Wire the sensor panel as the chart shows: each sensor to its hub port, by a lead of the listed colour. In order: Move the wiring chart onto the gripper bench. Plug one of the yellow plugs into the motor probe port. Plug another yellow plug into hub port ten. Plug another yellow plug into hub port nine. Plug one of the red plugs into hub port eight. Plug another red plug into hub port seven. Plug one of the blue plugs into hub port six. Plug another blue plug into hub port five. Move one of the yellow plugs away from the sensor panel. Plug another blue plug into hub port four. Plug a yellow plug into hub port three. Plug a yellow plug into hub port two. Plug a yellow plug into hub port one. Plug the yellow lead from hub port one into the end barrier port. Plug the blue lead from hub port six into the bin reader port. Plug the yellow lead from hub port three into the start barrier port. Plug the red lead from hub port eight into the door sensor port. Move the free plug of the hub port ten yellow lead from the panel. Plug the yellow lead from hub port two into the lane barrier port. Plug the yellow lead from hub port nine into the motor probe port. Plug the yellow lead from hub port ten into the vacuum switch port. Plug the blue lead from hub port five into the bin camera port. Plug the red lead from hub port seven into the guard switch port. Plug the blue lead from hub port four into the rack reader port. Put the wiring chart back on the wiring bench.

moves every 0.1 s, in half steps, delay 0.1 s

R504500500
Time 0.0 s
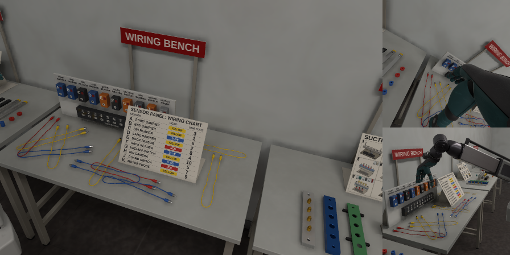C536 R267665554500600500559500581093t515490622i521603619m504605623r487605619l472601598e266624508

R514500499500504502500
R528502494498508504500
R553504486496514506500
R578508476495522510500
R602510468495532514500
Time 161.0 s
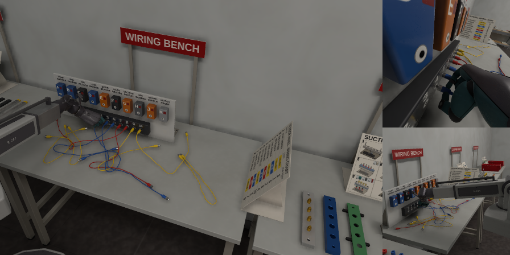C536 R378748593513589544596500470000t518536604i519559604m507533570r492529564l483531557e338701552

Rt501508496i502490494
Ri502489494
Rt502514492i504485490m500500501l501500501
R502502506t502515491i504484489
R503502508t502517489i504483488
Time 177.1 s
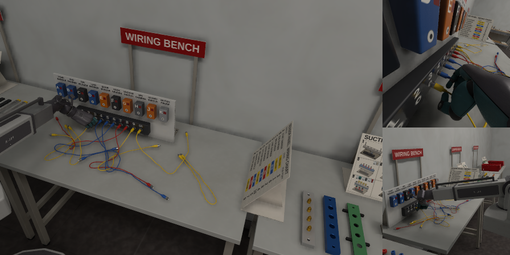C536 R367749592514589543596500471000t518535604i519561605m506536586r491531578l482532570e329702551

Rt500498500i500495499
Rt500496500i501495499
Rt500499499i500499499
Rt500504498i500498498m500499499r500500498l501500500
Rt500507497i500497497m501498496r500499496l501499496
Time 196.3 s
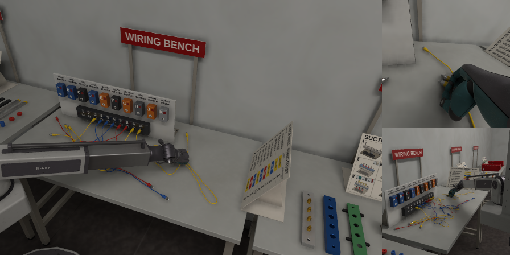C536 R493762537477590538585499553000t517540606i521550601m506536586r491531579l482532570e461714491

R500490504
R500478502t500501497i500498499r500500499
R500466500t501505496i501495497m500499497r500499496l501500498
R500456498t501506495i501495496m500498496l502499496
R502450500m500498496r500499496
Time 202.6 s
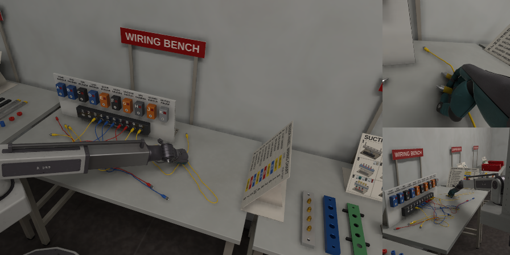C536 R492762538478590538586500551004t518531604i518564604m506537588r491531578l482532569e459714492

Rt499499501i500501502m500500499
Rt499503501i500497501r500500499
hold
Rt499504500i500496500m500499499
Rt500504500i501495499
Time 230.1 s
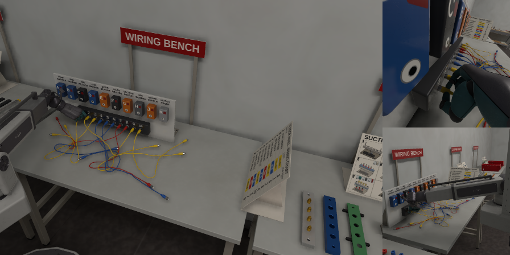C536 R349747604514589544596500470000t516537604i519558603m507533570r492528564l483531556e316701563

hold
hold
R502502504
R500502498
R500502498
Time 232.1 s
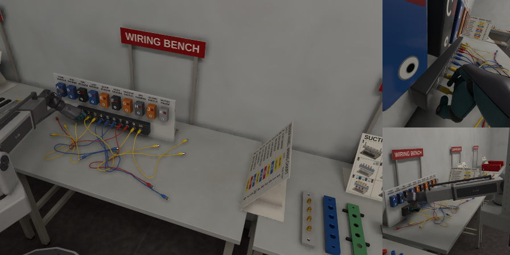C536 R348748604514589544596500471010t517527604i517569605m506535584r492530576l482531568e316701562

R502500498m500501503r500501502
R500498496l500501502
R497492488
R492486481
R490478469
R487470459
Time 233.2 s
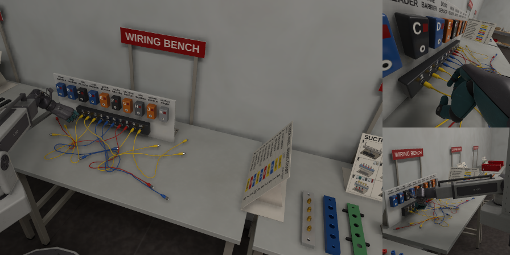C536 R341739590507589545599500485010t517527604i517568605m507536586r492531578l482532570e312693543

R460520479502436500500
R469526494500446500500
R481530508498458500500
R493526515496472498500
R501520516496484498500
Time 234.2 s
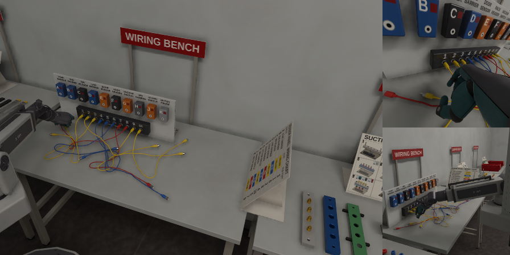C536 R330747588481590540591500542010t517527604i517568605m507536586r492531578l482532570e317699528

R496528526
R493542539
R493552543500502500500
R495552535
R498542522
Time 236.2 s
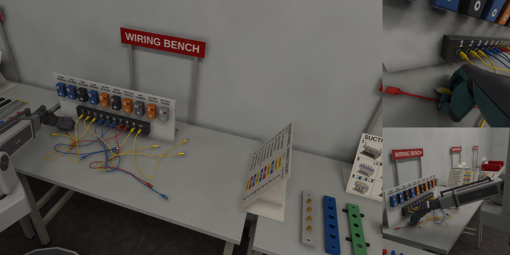C536 R327762598482590540591500541000t518533604i519559605m507536586r492531578l482532570e314712540

R500488498m500498496l502499496
R502476498m500498496r500499496l502499496
R502466500t500502499i501496498m500498496r500499496l501499496
R500458500m500498496r500499496
R500452498m500499496r500499496
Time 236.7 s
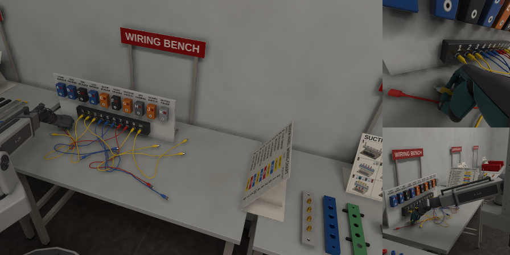C536 R326758598482590540591500541000t518534605i519558605m507534582r492530574l483531565e314708539

R500452500r500500497
R500456502
R502474502
hold
hold
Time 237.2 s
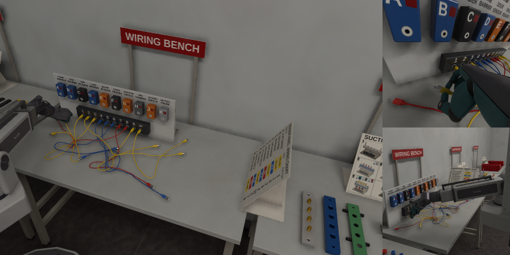C536 R326747597482590540591500541000t518535605i519559605m507533578r492530571l483531563e314699538

hold
R517514509
R531530516
R525542512
R510548503
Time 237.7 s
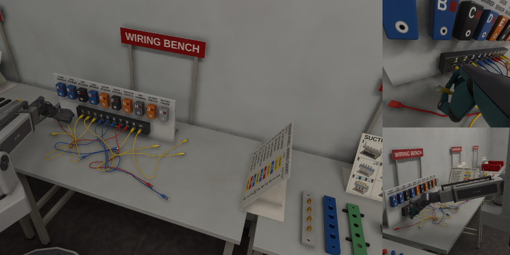C536 R329750599482590540591500541000t518535605i519559605m507533578r492530571l483530563e316702540

R504548500
R504542500
R502530500
R502520502i500497498
R502512500t500500499i500499499r500500499
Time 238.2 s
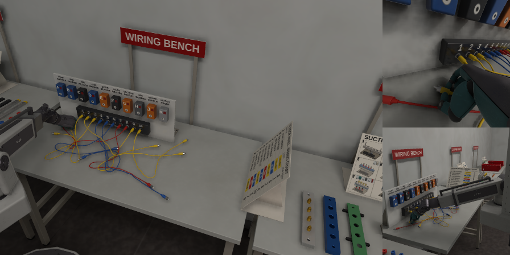C536 R330761600482590541591500541000t518535605i519559605m507533578r492530571l483530563e317711541

R502506500t500499500i500501500r500500501
R502506500r499500500
Rt499498501r500500499
R502506500i500501501r500500499
Rt499501499i500499499m500503509r499502506l499502508
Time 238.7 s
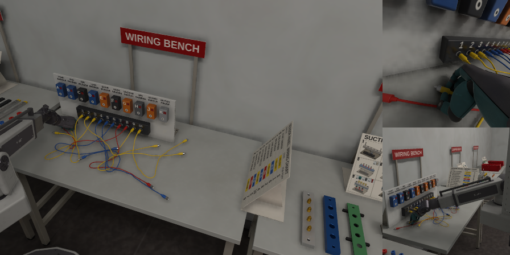C536 R330762600482590541591500541000t519534604i519560604m507533578r492530571l483530563e317712541

Rt498504498i500497498m500502506r499501504l500501505
Ri500496498m500501501r500500499l500501501
R502506502t499504499m500498496l501500497
Rt499504498m500498496l502500496
Rt499505498i501495498m500499496r500499496l502500496
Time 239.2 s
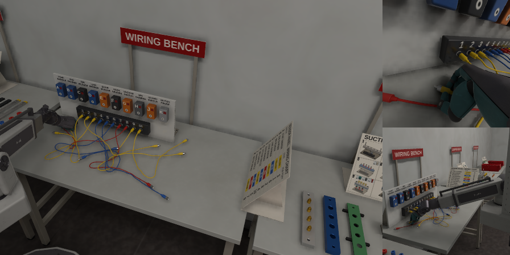C536 R330763600482590540591500541000t519535603i519559603m507534581r492530573l482531565e317712541

Rm500499496r500499496l501500496
R502504500m500499496r500499496l501499496
R502502502m500499496r500499496l500500496
R502496502m500499496r500499496
R502488502
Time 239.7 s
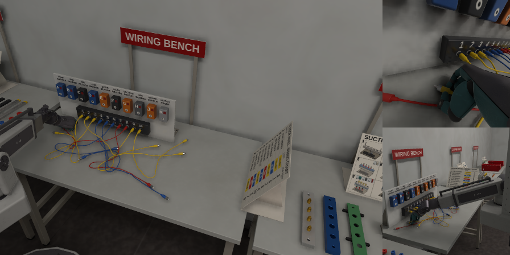C536 R330763600482590540591500541000t519536604i519559604m507532575r492529568l484531559e317712541

R504476500m500500497r500500497
R506466500t499502499i500497499m500501499l501500502
R506456498m500501502r500501500l500500504
R504448498t500502499m500501504r499501502l500500505
R502450500m500501505r499501502
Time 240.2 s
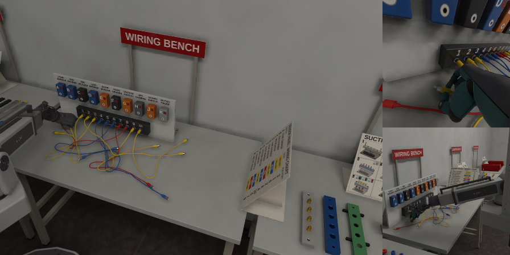C536 R330756600482590540591500541000t518536604i519560605m507532572r492529566l483531558e317706541

R500458504
R500476504
Rm500500501r500500501l501500502
hold
hold
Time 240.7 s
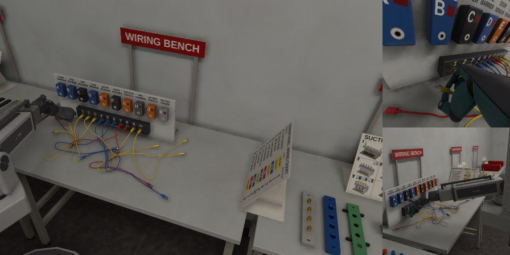C536 R330747600482590540591500541000t518535604i519560605m507533577r492530569l483531562e317699541

R502484500500506500500t500503498i501495497r500500499
R500464498500514500500t500505498i501494497m500500498r500500497l501500499
R497442492498526500500m500500496r500499496l501500498
R497426488498540500500t500506497i501494497m500499496r500499496l501500497
R497416482496556500500t501507496m500499496r500499496l500500497
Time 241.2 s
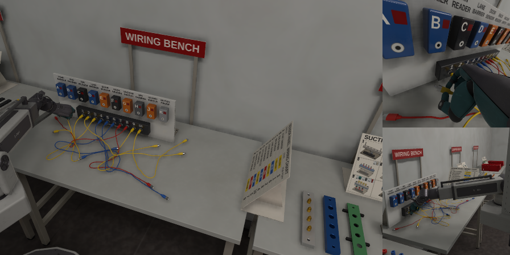C536 R330740599486590542595500531000t518535604i519559604m507533576r492529569l483531561e314693542

R494418476494566500500t501508496i502493496m500500497r500500496
R494432476496564500500t501509495i502491495m500500497l500500498
R497448486496558498500t501510495i502490494r500500497
R500470506496540498500t501511494
R508488521498522498500m500500499
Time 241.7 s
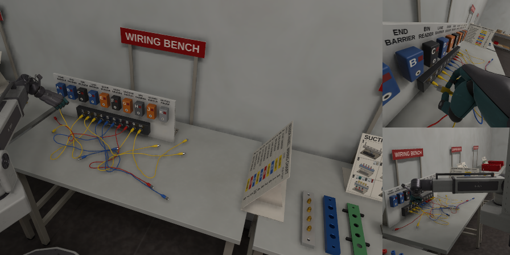C536 R329721594509591541598501478000t518536604i519559604m507533571r492529565l483531557e302677551

R512500527498510500500
R514504525t501509494i501492495
R511502515t501506496i500495497
Rt501505497i500496498
Ri501496498
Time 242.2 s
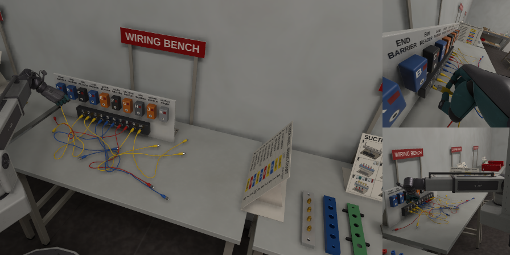C536 R331720599513591538595500468000t518536604i519559604m507533570r492528564l483531557e302676561

hold
R502500500
R505504508
R508508519
R512508529
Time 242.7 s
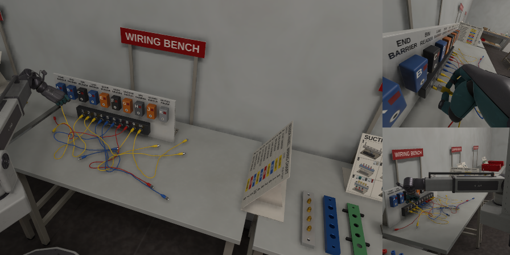C536 R331720600513591539595500468000t518536604i519559604m507533570r492528564l483531557e302676561

R512506531
R510504525
R507502517
R507500511
R507498508
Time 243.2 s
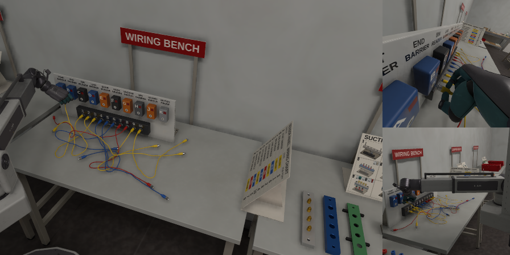C536 R333722606513591538595500468000t518536604i519559604m507533570r492528564l483531557e303678568

R504498506
R500496504
R498494504t501506497i501494497
R500492504t501507496i501493496
R500494504t501508496i501492496
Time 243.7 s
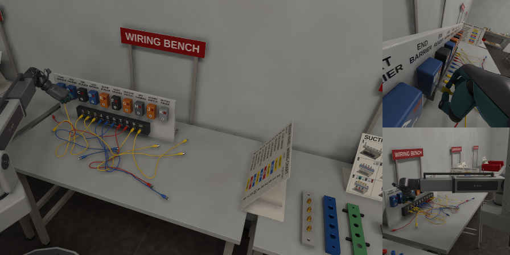C536 R333721607513591539595500468000t518536604i519560604m507533570r492528564l483531557e303677569

Rt502509495i502491495
Rt502510494i502490494
hold
hold
hold
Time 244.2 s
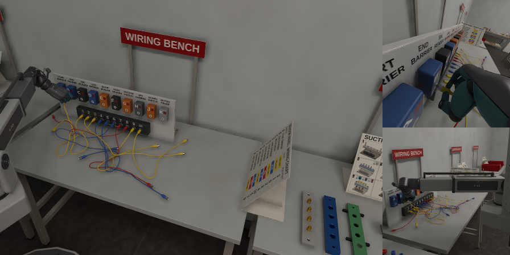C536 R333720608513591539595500468000t518537604i519559604m507533570r492528564l483531557e303677569

hold
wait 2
R504498504t502512492i503488493
R504498506t502516489i503485490
R503500510t502517489i503484490
R503500512t503518488
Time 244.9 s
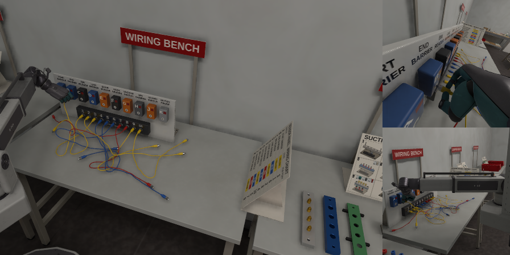C536 R333720608513591539595500468000t518537604i519559604m507533570r492528564l483531557e303677570

R505498514
R505498518
R506500520
R505500516
hold
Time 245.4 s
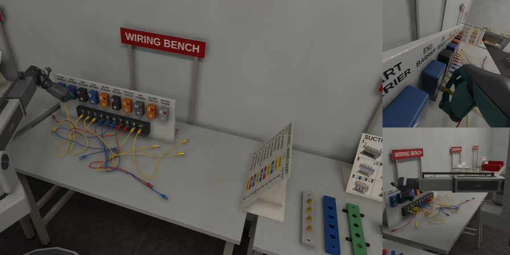C536 R333720610513591538595500468000t517537604i520558603m507533570r492528564l483531557e303677572

R503502514t504517489i503484489
hold
hold
hold
R500502506
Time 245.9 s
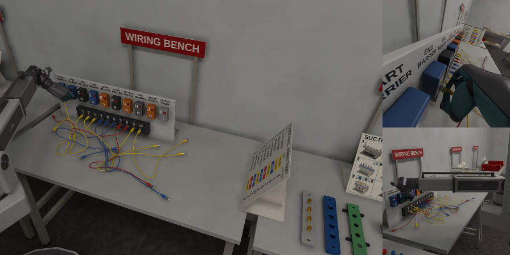C536 R334720610513591539595500468000t515537604i519558603m507533570r492528564l483531557e303676572

R498504500
R496504496
R496502496t502513492i503488493
Rt500505497i501496498
R500500500t499500500i500501500r500500499
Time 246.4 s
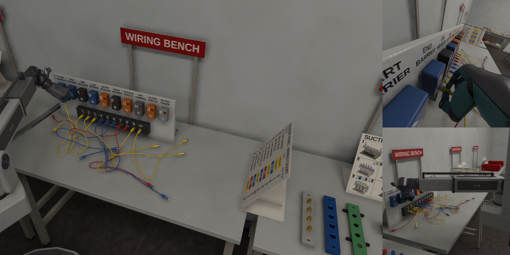C536 R333720609513591539595500468000t518537604i519558603m507533570r492528564l483531557e303677571

Rt499499500r500500499
Rt499499500r499500500
Rt499498501i500500499r499500500
Rt499497500i499502500r500501500
Rt500493499i499506501m500500504r500500503l500500503
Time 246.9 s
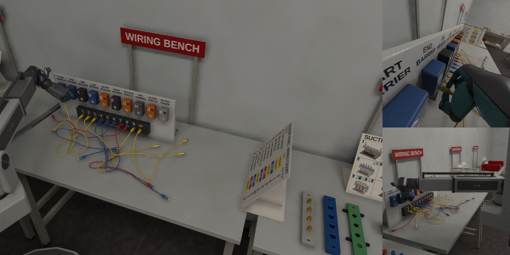C536 R333720609513591539595500468000t517536605i519561604m507533570r492528564l483531557e303676571

Rt501492500i499508502m500501507r500499505l500500505
Rt501494501i499508502m499502512r499501509l500501510
Rt501498500i500503501m499502511l500501506
Rm499503508
Ri500498500m500501503r500501503l500500504
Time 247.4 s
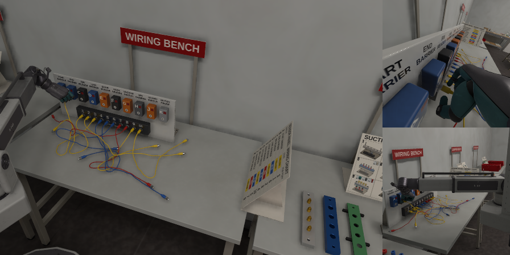C536 R333720609513591539595500468010t517527605i518570605m506534581r492529573l482531565e303676571

Rm500501503r500501503l500500505
R504500500m500501503
R504500498r500501502
R502498496l500501502
R499492488
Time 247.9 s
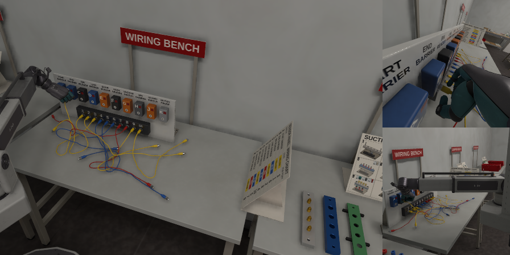C536 R333720609513591539595500468009t518528604i518568605m506536586r491531578l482531569e303677571

R496484476
R491474465
R490468455500502500500
R506468443502508500500
R531474433502516502500
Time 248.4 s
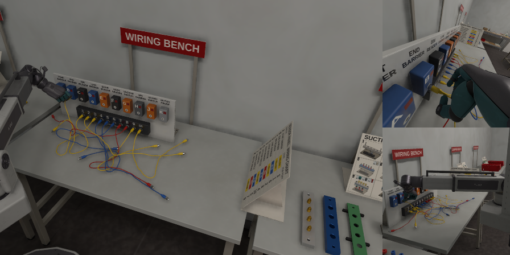C536 R331715602513591539595500468009t518528604i518568605m506536587r491531578l482532570e301672563

R568490426502528502500
R597506426504538502500
R611528427502542502500
R613548429500542500500
R611564429500542498500
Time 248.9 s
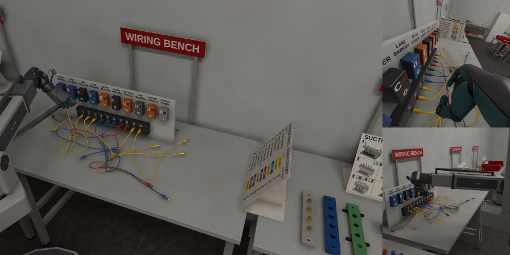C536 R349714583522590537583503444010t517528604i518568605m506536587r491531578l482532570e316671552

R607570429500542498500
R603572430498540498500
R599574430496538498500
R593574429496536498500
R587570429498532498500
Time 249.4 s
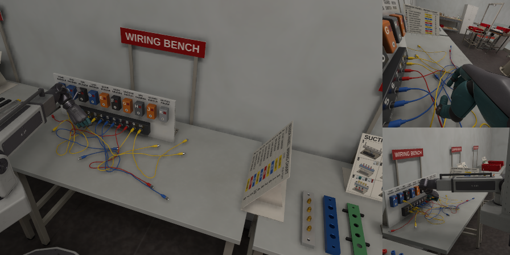C536 R377732564535590527558502418010t517528604i518568605m506536587r491531579l482532570e338687546

R574558440498526498500
R559544453498522498500
R544532469498516498500
R531520480498510500500
R517510489
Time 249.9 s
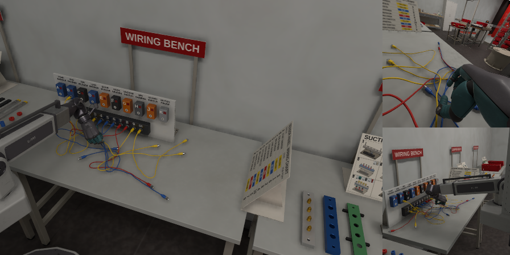C536 R395746549541590517538500408010t517528604i518568605m506536587r491531579l482532570e354699541

R508502495500502500500
hold
R502500502
hold
hold
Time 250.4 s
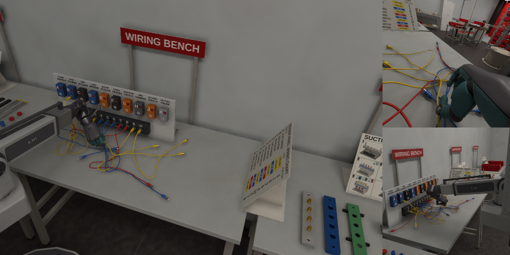C536 R397747548541590516536500407010t517528604i518568605m506536587r491531579l482532570e356700541

R510508503500506500500
R521518506500512500500
R531530514500518500500
R537538517500524500500
R540542519500526500500
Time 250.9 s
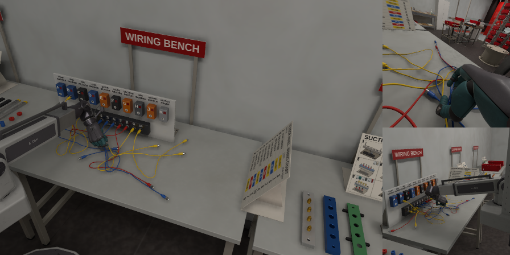C536 R400751549543590513528500404010t517528604i518568605m506536587r491531579l482532570e361703545

R537538515500524500500
R527534508500516502500
R514532503500508502500
R508526499
R504518500
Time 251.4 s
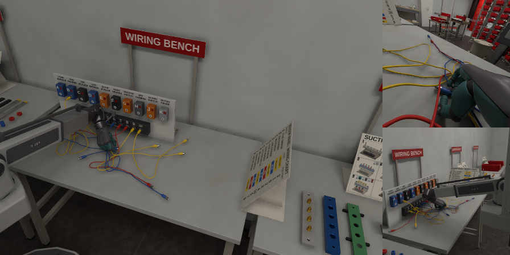C536 R408761552544590505511500401010t517528604i518568605m506536587r491531578l482532570e371712554

R504512500
Rt500503500i500497500
Rt500505500i500496500
Ri500496500
Ri501496500
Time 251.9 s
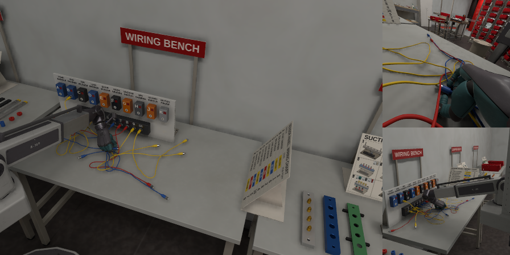C536 R408762552543590504511499401006t518530604i518566605m506536587r492531577l482532570e372713555

Ri500496500
Rt499502500i500496500
R502510500t499502500i500495499
R500508496t499503500i501495499
R496504496t499500500i500499499
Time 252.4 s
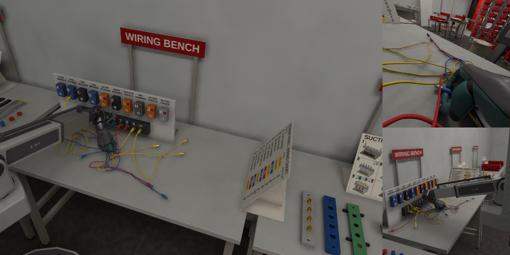C536 R408762552543590504511499401000t518533604i519560604m506536587r492531577l482532570e372713555

R490502497t500504499i501496498m500499498r500500498l501500499
R484498499t500506498i501495497m500498496r500499496l502499496
R480492500t500506497m500498496
R482484499i501495497m500498496r500499496l502500496
R490472499m500498496r500499496l502500496
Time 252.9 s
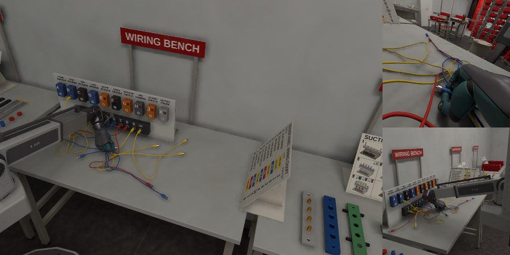C536 R405761551543590504511500401000t518534604i519558604m506535584r492530575l482531567e369712553

R496462500t500502499i500497499m500498496r500499496l501500496
R500454500m500499496r500499496
R500454500r500500497
R500454498i501496498m500501498r500501498l500500501
R502466498
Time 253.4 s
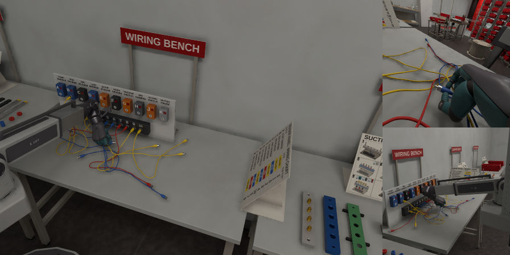C536 R403751551544590505511500401000t518535605i519559605m506533578r492529570l483531562e367703553

R502484500
hold
hold
hold
hold
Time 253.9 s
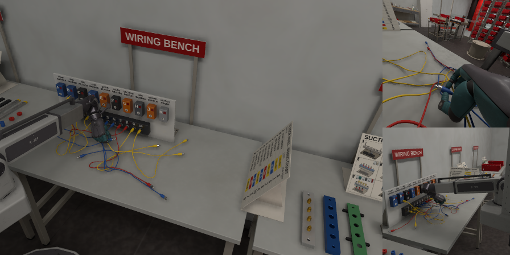C536 R403747551544590505511500401000t518535605i519559605m506533577r492530570l482531562e366700553

R496486502502496502500
R488470505506490504500
R473446508510482505500
R457428511515474507500
R439412517519462511500
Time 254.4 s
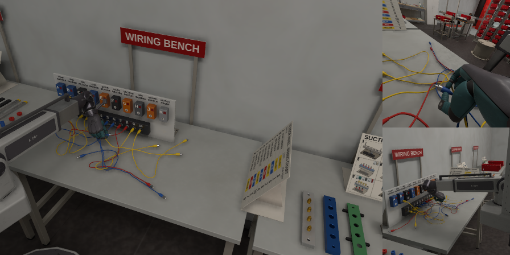C536 R398738553540591514520506402000t518535605i519559605m506533577r492530570l482531562e363693550

R426406524521452514500
R412424527523442516500t500503498i500496498m500500501
R400450530523434518500t500503499i500497499m500500499r500500498l501500500
R508502499498502500500t500500501i500499500m500503510r499502508l500502508
Rt500503501i500498500
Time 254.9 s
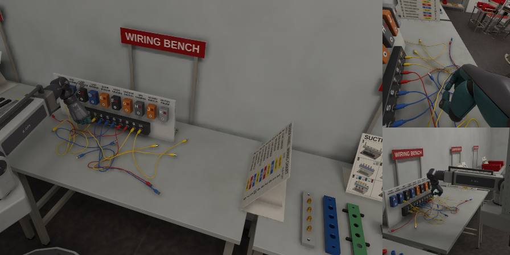C536 R376720559515589543559527423000t518538603i520554602m507533577r492530570l483531562e345671534

Rt500504501
Rl500501503
Rt500503500
Rt500503500
hold
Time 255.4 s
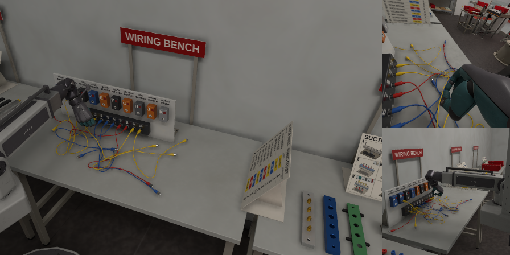C536 R383723558524590535548521415000t517541604i520553603m507536587r491532578l482532570e349674538

Rt500498499
Rt501501498i501497498m500499498r500499498l501500499
R502500500t501503496i501495496m500498496r500499496l501499496
Ri501495497m500498496l502499496
Rm500498496r500499496l502499496
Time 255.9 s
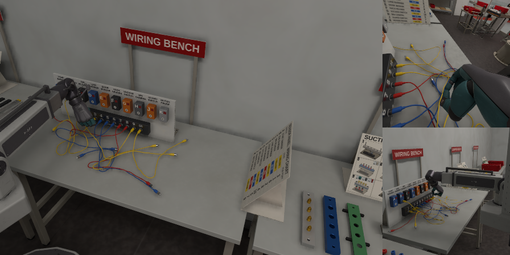C536 R383723558524590535548521415000t518541603i520552602m507535584r491531576l482532568e349674538

Rm500498496r500499496l502500496
Rm500498496r500499496l501499496
Rm500499496r500499496l501499496
Rm500499496r500499496l500499496
Rm500499496r500499496
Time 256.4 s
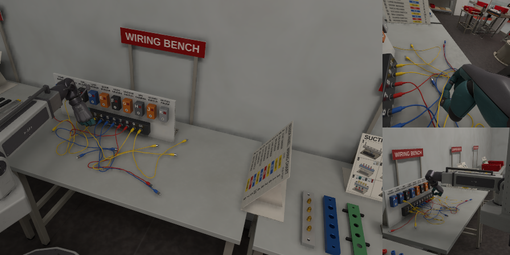C536 R383723558524590535548521415000t518541603i520551602m507533579r491530571l484530561e349674538

R504504500500502500500
R510516495498508498500t501500500i500502500m500500501r501500500l500500502
R519534490494516494500t499493502i498510503m500502506r500502504l500500505
R531556484487526491500t499488501i498516504r500502506l499502510
R540572479483534489500t500488501i498514503r499501504l499501507
